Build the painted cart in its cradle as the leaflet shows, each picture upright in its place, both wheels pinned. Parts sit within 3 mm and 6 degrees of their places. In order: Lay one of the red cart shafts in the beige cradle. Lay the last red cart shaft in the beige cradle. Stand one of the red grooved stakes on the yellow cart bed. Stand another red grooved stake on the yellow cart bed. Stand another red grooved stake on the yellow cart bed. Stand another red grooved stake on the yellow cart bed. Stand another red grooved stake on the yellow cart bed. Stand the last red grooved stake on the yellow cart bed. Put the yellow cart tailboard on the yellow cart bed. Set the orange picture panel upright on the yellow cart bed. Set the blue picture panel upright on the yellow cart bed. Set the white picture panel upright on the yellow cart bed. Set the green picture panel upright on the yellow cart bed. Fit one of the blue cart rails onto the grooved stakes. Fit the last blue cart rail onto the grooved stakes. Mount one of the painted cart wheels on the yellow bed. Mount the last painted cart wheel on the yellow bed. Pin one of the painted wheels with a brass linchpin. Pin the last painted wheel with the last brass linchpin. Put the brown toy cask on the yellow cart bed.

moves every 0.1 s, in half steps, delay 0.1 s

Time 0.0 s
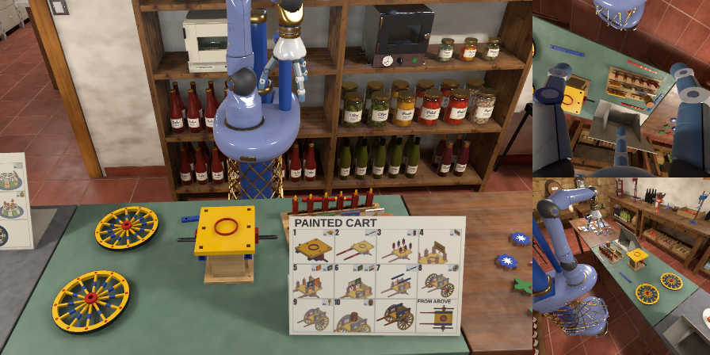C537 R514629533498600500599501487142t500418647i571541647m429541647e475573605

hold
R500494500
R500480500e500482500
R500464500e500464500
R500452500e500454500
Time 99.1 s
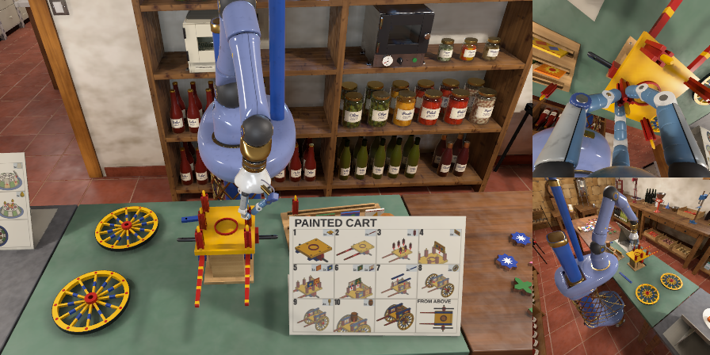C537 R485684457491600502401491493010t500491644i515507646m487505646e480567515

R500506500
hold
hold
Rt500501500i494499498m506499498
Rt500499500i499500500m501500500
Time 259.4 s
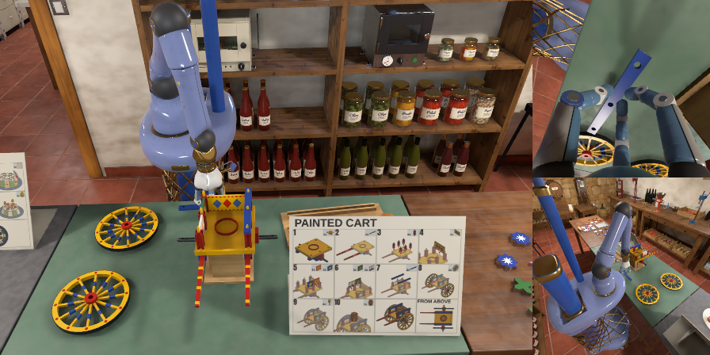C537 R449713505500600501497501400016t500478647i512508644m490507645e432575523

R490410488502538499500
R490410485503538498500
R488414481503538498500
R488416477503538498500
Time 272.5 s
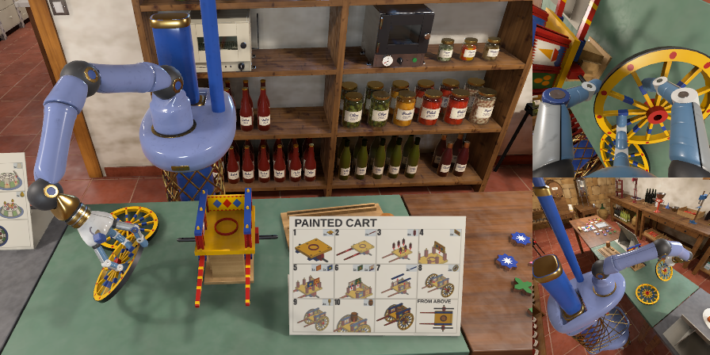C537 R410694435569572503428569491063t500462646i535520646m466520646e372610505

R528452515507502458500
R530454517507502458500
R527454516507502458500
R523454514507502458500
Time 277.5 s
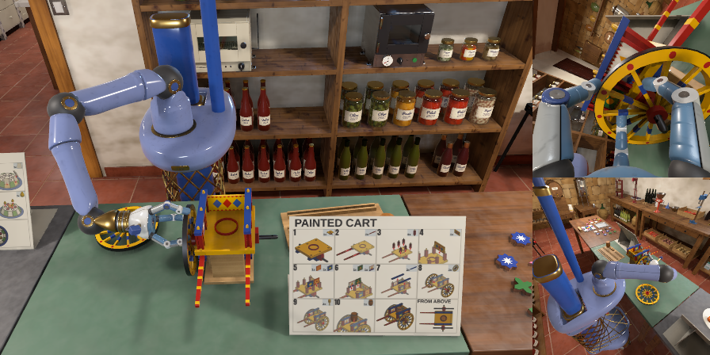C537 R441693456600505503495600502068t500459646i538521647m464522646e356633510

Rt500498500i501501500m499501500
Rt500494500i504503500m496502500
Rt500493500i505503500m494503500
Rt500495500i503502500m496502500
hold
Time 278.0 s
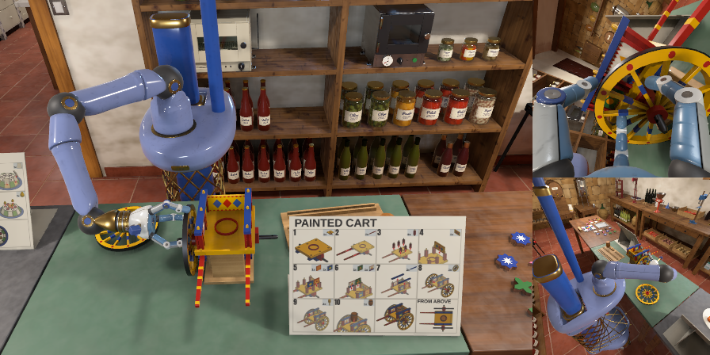C537 R441693456600505503495600502079t500453646i542524647m459524646e356633510

R498496501
R482480502
R460462504497500502500
R439448508493496507500
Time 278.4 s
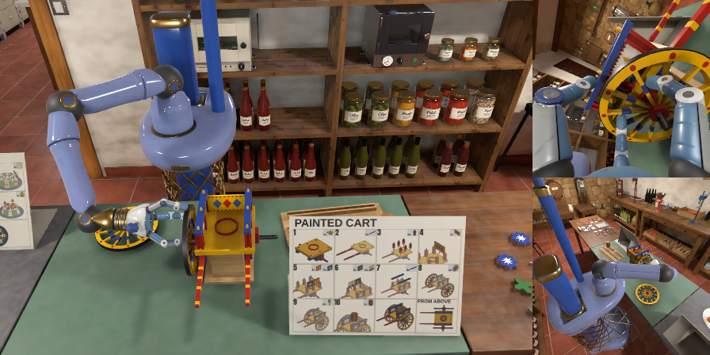C537 R437689457600506503494600501079t500453646i542524647m459524646e354629513

R424442515489494512500
R416448520481492519500
R411456528477490524500
R408460530475488528500
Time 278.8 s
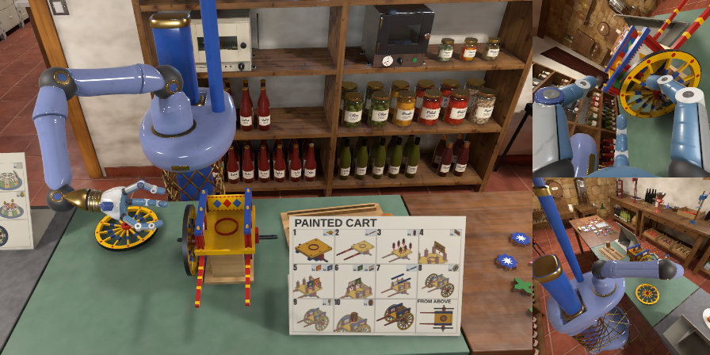C537 R419678461598520506481598488079t500453646i542524647m459524646e351614521

R407460528475488528500
R408460530474488526500e496440547
R410462530475486528500e498446549
R410464533475486528500e504448547
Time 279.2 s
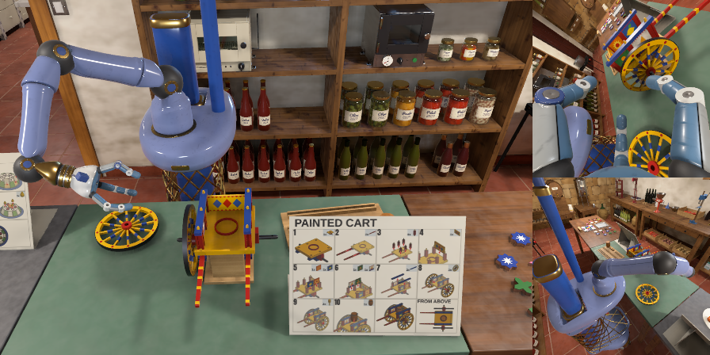C537 R400671468591541507463588469079t500453646i542524647m459524646e351600532

R411466535477486527500e507450545
R408468534477486527500e508456542
R404470532478484528500e507464538
R404472532479482527500
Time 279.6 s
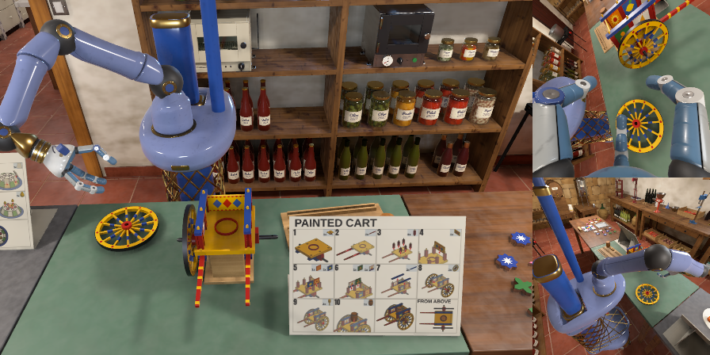C537 R380664476580559507451572451079t500453646i542524647m459524646e353590542

R407472532480480529500
R407474532482480528500
R407474532482480528500
R404476532482478528500
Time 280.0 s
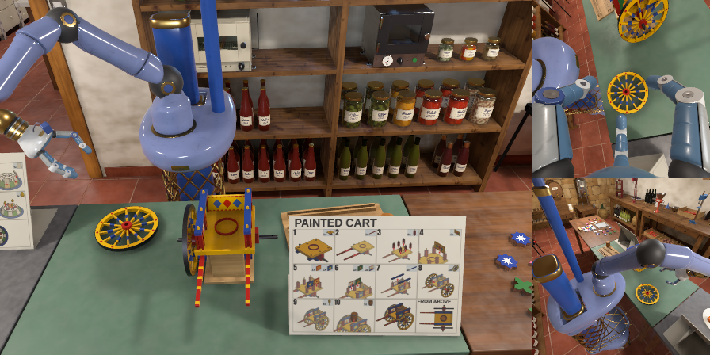C537 R360659483565575507446554435079t500453646i542524647m459524646e355585548

R403478533483478530500
R403482533483478530500
R405486533485478528500e497492525
R405486533485478528500
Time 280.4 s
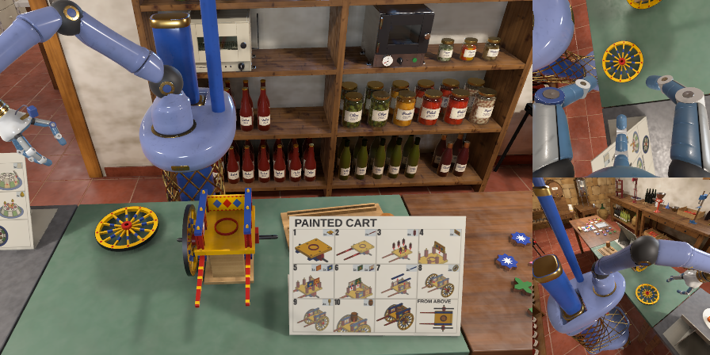C537 R340655491547588506448534422079t500453646i542524647m459524646e356582553

R406484531486478530500
R409484531486478530500
R413486534488476529500
R413486534488476529500
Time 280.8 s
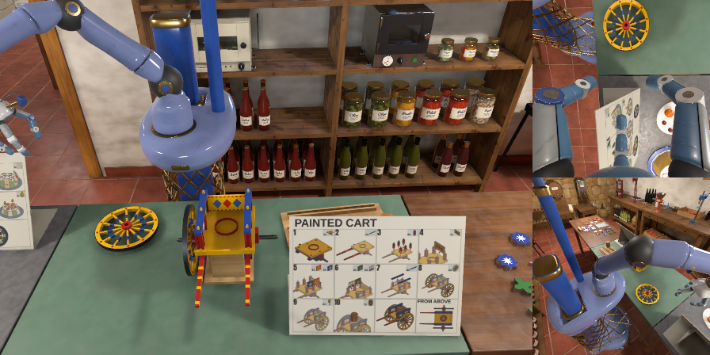C537 R320652498527596503456515411079t500453646i542524647m459524646e356580558

R413486531488478529500
R413490531488478529500
R417492529488478529500e496498528
R429494523490482525500e495500527
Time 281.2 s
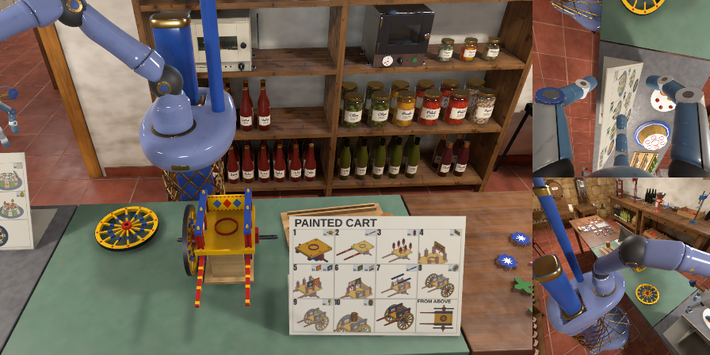C537 R302650505507600498470500405079t500453646i542524647m459524646e356579563

R446496515493486519500
R469498507496492512500
hold
hold
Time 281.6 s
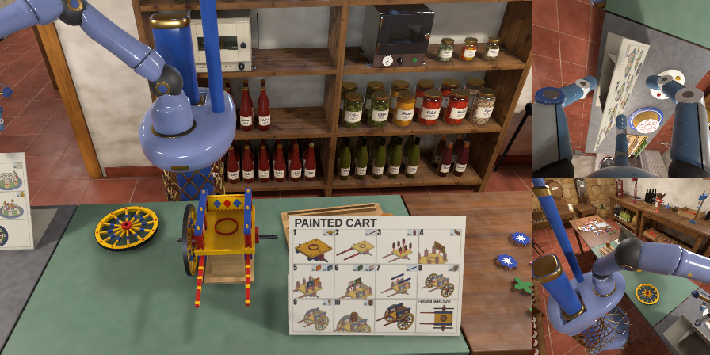C537 R294649507498600494477494403079t500453646i542524647m459524646e356579566

hold
hold
B500504500
B500510500
B500518500
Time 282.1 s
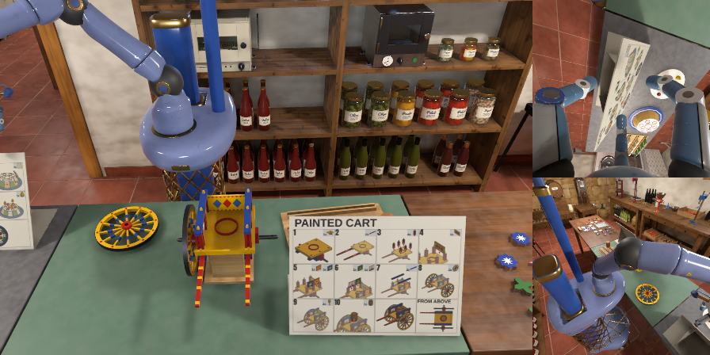C537 R297649507498600494476494403079t500453646i542524647m459524646e358579566

B500526500
B500533500
B500539500
B500545500
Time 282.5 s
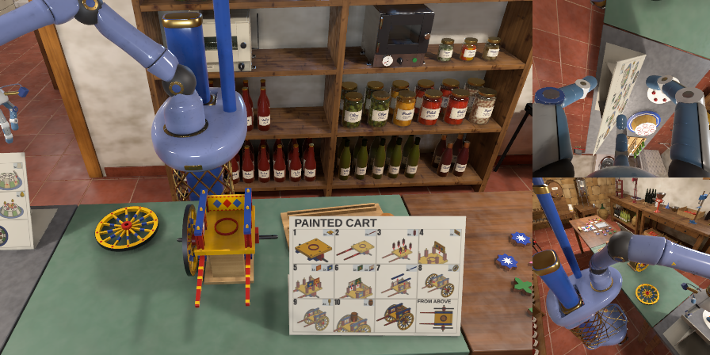C537 R312649508498600494476494403079t500453646i542524647m459524646e371579566

B500550500
B499554501
B499556501
B500558500
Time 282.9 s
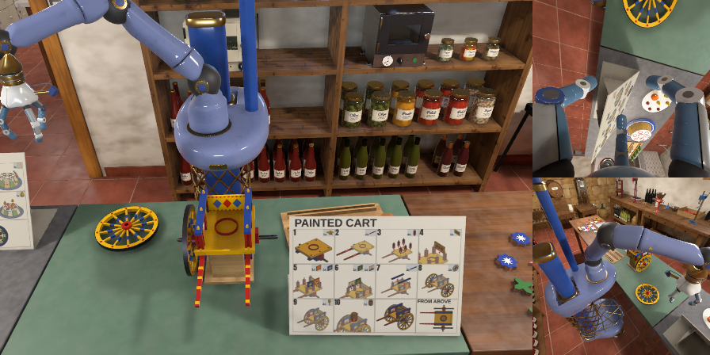C537 R332649508498600494477494403079t500453646i542524647m459524646e394579567

B500559500
B500558500
B500556500
B500553500
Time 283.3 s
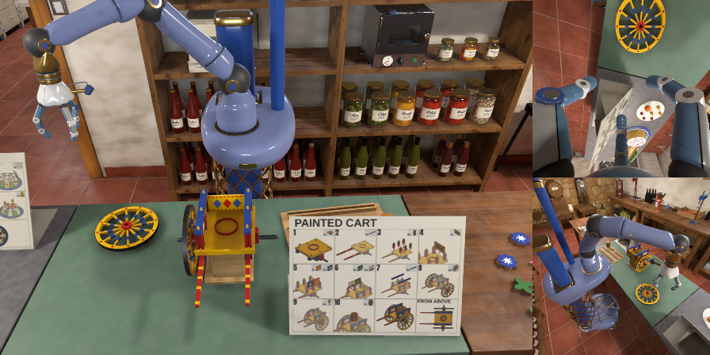C537 R357649509498600494477494403079t500453646i542524647m459524646e418579567

B500550500
B500545500
B500539500
B500532501
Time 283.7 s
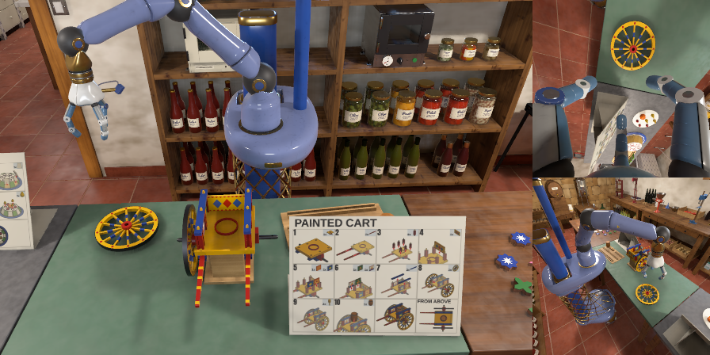C537 R376649509498600494477494403079t500453646i542524647m459524646e438579568

B500525501
B499518500
B500511500
hold
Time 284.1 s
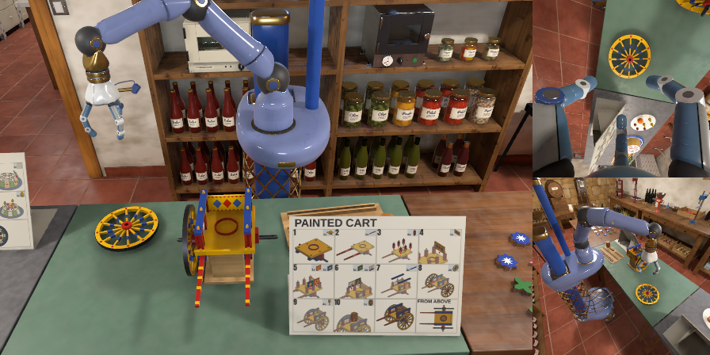C537 R384649510498600494477494403079t500453646i542524647m459524646e446579568

hold
hold
hold
hold
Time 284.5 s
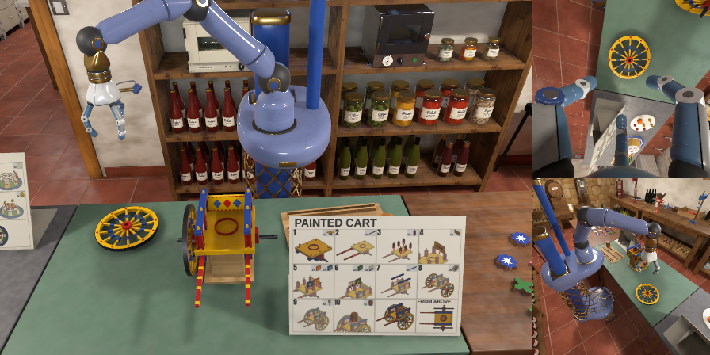C537 R384649509498600494477494403079t500453646i542524647m459524646e446579568

hold
hold
hold
R502526499
R502556499
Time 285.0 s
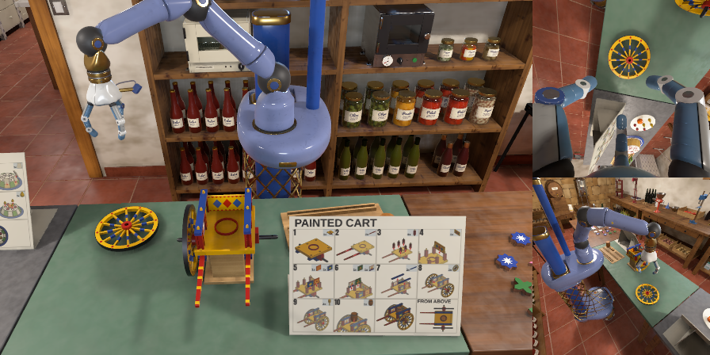C537 R385651509498600495477494403079t500453646i542524647m459524646e446579568

R499582498
R499598498
R502606499
R502610499e470534498
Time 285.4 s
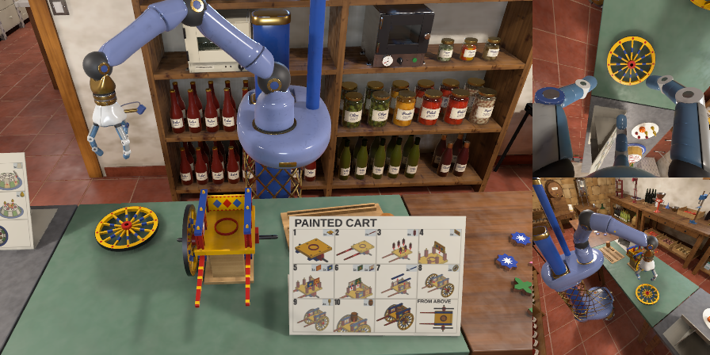C537 R384671509498600495477495403079t500453646i542524647m459524646e441584567

R503610498e466538495
R502608499e469540491
R504610500e470544486
R506612501e470548486
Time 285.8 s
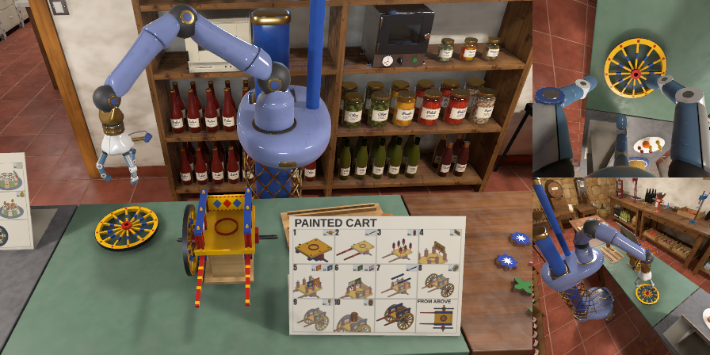C537 R385695509499600495477495403079t500453646i542524647m459524646e434593565

R504608502
R500598504
R499580503
R500560500
